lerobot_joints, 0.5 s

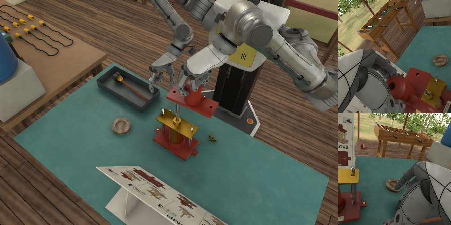R joints 126 59 -110 133 -119 72 -34, 532 -130 151, 32 25 -91, 84 -53 14, 46, tips 12 9 133, 16 94 135, 7 47 80, -11 43 71. L joints 96 49 -43 80 -96 93 -155, 630 69 364, -3 -2 -100, -88 48 2, 43, tips 14 -21 134, 25 -80 136, 7 -80 136, -11 -47 60. Torso joints 531. Base. Camera 1078 298 878, -50 -36 -79, -59 81 1
{"right_j1.pos": 125.6, "right_j2.pos": 58.6, "right_j3.pos": -110.4, "right_j4.pos": 133.2, "right_j5.pos": -119.4, "right_j6.pos": 72.1, "right_j7.pos": -34.2, "right_grip.pos": 44, "right_thumb_x.pos": 11.8, "right_thumb_y.pos": 8.7, "right_thumb_z.pos": 133.5, "right_index_x.pos": 16.4, "right_index_y.pos": 93.8, "right_index_z.pos": 135.0, "right_middle_x.pos": 6.9, "right_middle_y.pos": 47.4, "right_middle_z.pos": 80.2, "right_ring_x.pos": -10.8, "right_ring_y.pos": 43.5, "right_ring_z.pos": 71.3, "left_j1.pos": 95.6, "left_j2.pos": 48.8, "left_j3.pos": -43.1, "left_j4.pos": 80.4, "left_j5.pos": -96.1, "left_j6.pos": 92.7, "left_j7.pos": -155.0, "left_grip.pos": 41, "left_thumb_x.pos": 13.7, "left_thumb_y.pos": -20.7, "left_thumb_z.pos": 134.0, "left_index_x.pos": 25.5, "left_index_y.pos": -79.7, "left_index_z.pos": 135.7, "left_middle_x.pos": 7.0, "left_middle_y.pos": -80.0, "left_middle_z.pos": 135.7, "left_ring_x.pos": -10.8, "left_ring_y.pos": -46.6, "left_ring_z.pos": 60.5, "t1.pos": 530.8, "forward.pos": 0.0, "left.pos": 0.0, "turn_left.pos": 0.0}

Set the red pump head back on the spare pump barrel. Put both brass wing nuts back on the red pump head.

{"right_j1.pos": 126.6, "right_j2.pos": 60.9, "right_j3.pos": -114.7, "right_j4.pos": 130.9, "right_j5.pos": -120.2, "right_j6.pos": 58.0, "right_j7.pos": -56.9, "right_grip.pos": 44, "right_thumb_x.pos": 12.2, "right_thumb_y.pos": 8.4, "right_thumb_z.pos": 133.5, "right_index_x.pos": 16.5, "right_index_y.pos": 94.0, "right_index_z.pos": 135.0, "right_middle_x.pos": 6.9, "right_middle_y.pos": 47.4, "right_middle_z.pos": 80.3, "right_ring_x.pos": -10.8, "right_ring_y.pos": 43.5, "right_ring_z.pos": 71.4, "left_j1.pos": 96.5, "left_j2.pos": 43.0, "left_j3.pos": -44.2, "left_j4.pos": 77.7, "left_j5.pos": -96.7, "left_j6.pos": 90.0, "left_j7.pos": -155.8, "left_grip.pos": 27, "left_thumb_x.pos": 12.7, "left_thumb_y.pos": -56.7, "left_thumb_z.pos": 122.0, "left_index_x.pos": 23.5, "left_index_y.pos": -60.8, "left_index_z.pos": 130.8, "left_middle_x.pos": 7.0, "left_middle_y.pos": -63.9, "left_middle_z.pos": 130.6, "left_ring_x.pos": -10.8, "left_ring_y.pos": -46.1, "left_ring_z.pos": 60.4, "t1.pos": 531.3, "forward.pos": -0.1, "left.pos": 0.0, "turn_left.pos": 0.0}
